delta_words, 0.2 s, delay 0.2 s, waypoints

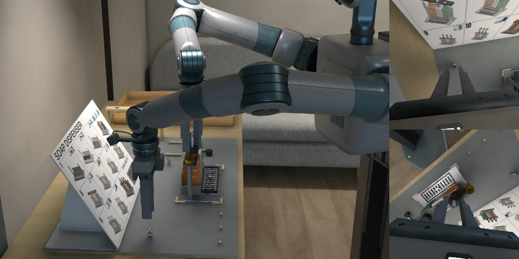R -13 658 1536, 0 100 1, -75 0 -66, 32. L -126 729 1281, 0 100 0, 8 0 100, 28. Base. Camera 1661, 0 37 93, 100 1 0

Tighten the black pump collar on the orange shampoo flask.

R right 0 cw 17 close 32 L right 0 tipleft 1 B500500500
